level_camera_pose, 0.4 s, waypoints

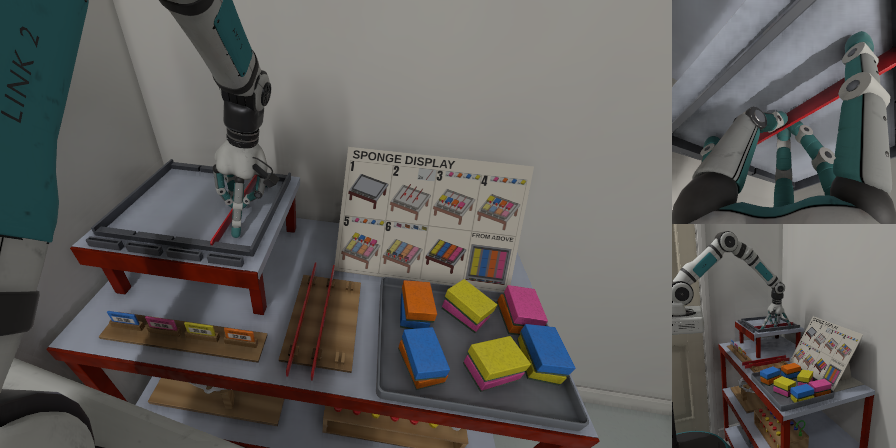R -194 421 596, -18 98 2, -97 -18 15, 0, tips 0 -7 145, 96 -31 142, 6 6 147, -5 7 147, -96 -31 142. Base. Camera 596, 3 62 78, 100 -5 0
R451605399482598502403482515000t500500500i500500500m500500500r500500500l500500500 B500500500

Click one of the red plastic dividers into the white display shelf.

R451605399482598502403482514004t500498500m502502500r499502500
